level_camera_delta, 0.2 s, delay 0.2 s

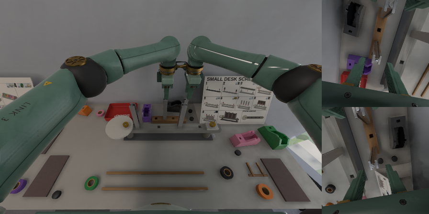R 140 355 426, 0 100 0, 1 0 100, 42. L 27 355 426, -1 100 0, 0 0 -100, 42. Base. Head 0 47. Camera 592, 0 73 68, 100 0 0

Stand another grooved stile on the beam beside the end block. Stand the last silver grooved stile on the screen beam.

R498550497500500500500 L497549498500499500500
